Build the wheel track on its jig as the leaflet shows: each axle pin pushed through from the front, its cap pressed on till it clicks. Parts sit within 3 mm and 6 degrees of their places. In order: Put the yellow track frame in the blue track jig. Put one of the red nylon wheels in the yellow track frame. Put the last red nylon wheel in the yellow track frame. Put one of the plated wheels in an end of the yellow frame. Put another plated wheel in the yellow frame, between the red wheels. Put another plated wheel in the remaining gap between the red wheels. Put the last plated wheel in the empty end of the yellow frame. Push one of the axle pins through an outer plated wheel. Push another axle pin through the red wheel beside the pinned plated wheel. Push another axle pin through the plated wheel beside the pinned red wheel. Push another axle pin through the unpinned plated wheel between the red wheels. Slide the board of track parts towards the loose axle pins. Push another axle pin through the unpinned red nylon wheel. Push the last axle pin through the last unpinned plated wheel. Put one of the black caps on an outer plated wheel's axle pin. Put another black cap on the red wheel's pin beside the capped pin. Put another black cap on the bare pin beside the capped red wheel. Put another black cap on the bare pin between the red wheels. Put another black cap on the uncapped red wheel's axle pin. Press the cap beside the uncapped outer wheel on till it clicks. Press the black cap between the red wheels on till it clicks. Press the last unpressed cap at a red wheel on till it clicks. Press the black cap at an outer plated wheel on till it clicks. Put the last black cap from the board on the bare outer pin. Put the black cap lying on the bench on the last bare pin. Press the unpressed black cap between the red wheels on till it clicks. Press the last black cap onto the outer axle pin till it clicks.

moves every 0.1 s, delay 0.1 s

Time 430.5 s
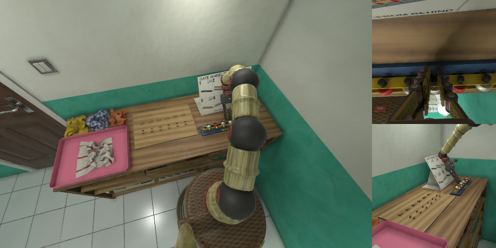C558 R580720397514581443597501525014e557598356

R499498499500500500514
R499498499500500500512
hold
hold
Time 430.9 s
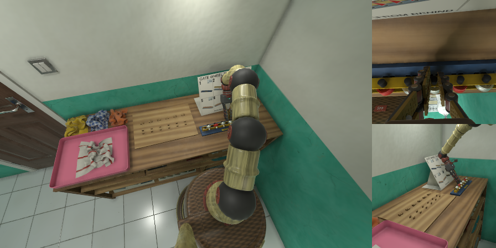C558 R579720397514581443597501525014e557598356

hold
hold
hold
R499497499
R499497500
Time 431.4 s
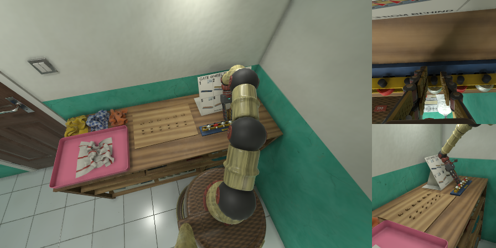C558 R579720397514581443597501525026e557598356

R499496502
R498495503500500500504
R498495503
hold
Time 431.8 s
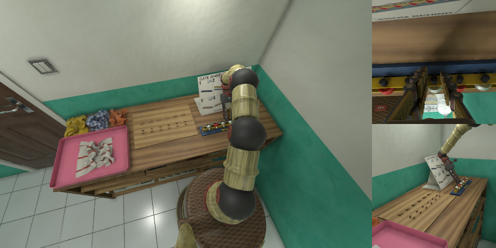C558 R579719399514581443597501525026e557598356

hold
R500498498500500500504
hold
R499498498500500500497
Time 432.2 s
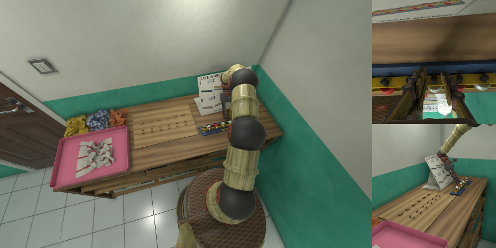C558 R579719399514581443597501525030e557598356

R499498499
hold
hold
R500494498501497501500
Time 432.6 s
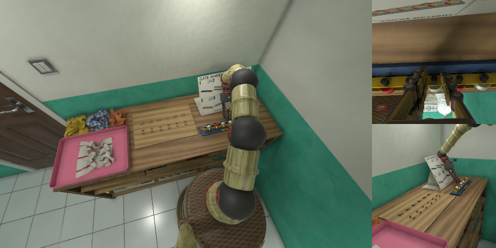C558 R579719399514581443597501525027e557598356

R500490499501495502505
R499485500502493502500
R499484499503490503508
R499486498503487505500
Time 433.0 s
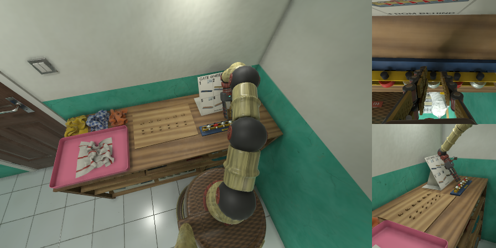C558 R579714399517583447593503536031e556592353

R500490496503486506508
R501493495503485506500
R501494495504484506504
R500495495504484506500
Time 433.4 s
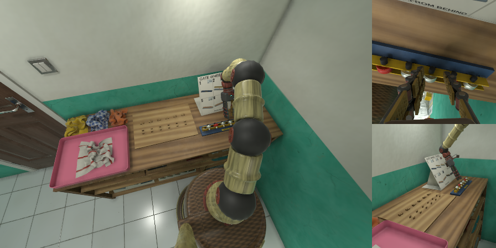C558 R580712398521587455582509556042e555583348

R500495495504485506504
R501495495504485506500
R501495495504485506503
R501494495504485506500
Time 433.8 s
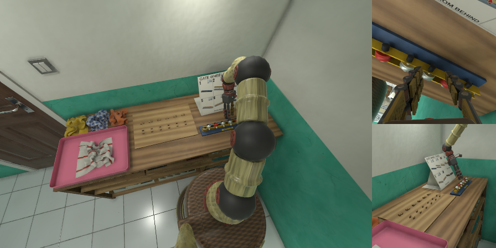C558 R580710396522591466566512574048e555576343

R501494494503484506504
R501495494503484506500
R501496495504485506503
R501497494504485506500
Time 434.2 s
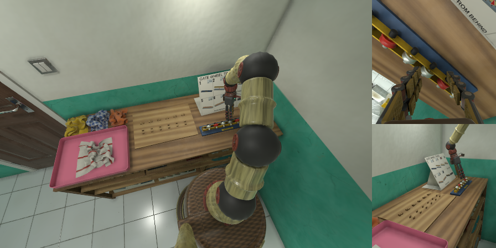C558 R581709394520595475545513588054e555569337

R500498494503485506503
R500499494503485506500
R500500494504485506500
R501500494504485507500
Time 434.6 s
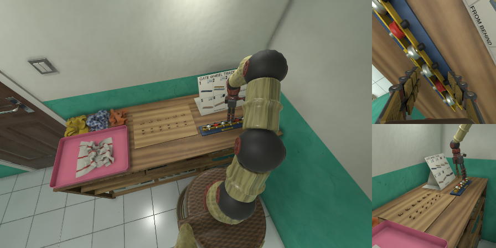C558 R582709392516598485523511597057e557565332

R501500494504484507505
R501500494504484506500
R500500494504485506504
R500500494504485506500
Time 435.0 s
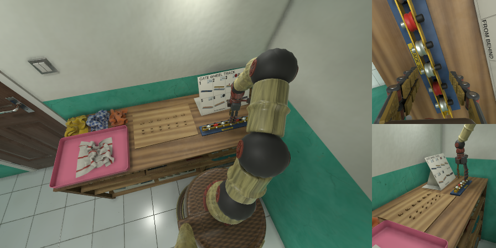C558 R582710391509599494498507600065e560562328

R500500493503485506500
R500502494503487505500
R500504495503489504500
R500508495502493503500
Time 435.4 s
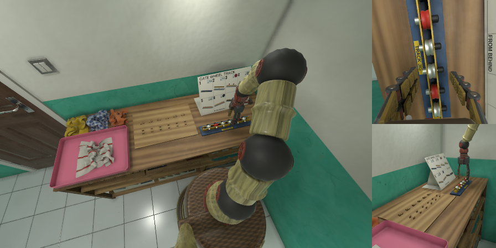C558 R582712389502600499478501598065e562561326

R500511498501497502505
R499512499
R499510500500500500500
R499509499
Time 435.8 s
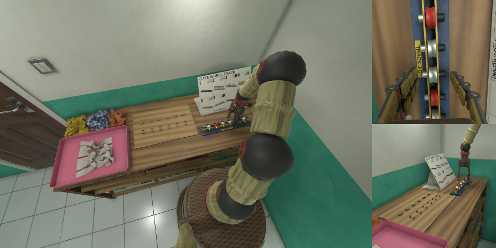C558 R582717388500600500475500597069e564564328

R499508498
R499505498
R500503499
R500501499
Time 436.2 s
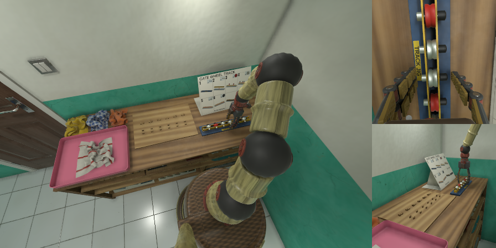C558 R582721388500600500475500597070e564566330

R499500498500500500503
hold
R499498499
hold
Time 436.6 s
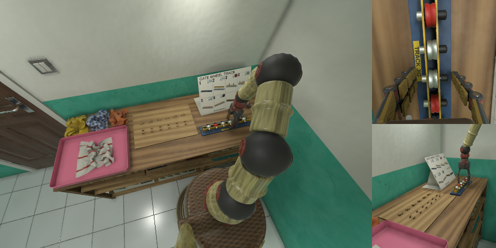C558 R582721388500600500475501597070e564566330

R500498499500500500503
R500498499500500500495
hold
hold
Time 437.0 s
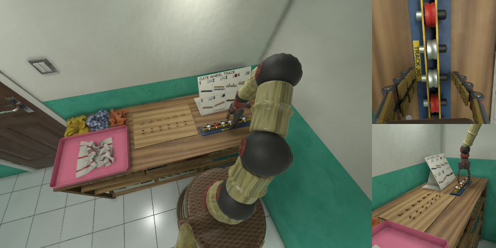C558 R583721388500600499475501597067e564566330

hold
R498499499500500500490
R498500499500500500472
hold
